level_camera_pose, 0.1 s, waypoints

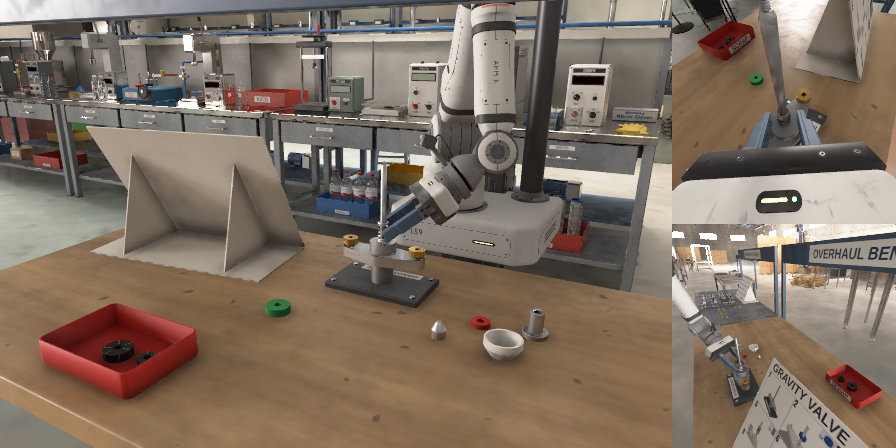R 88 311 910, -82 57 -6, -8 0 100, 36. Base. Camera 420, 0 31 95, 100 1 0
R522578478418557494492500600036 B500500500

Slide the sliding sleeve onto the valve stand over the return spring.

R527574478419558494492500600036
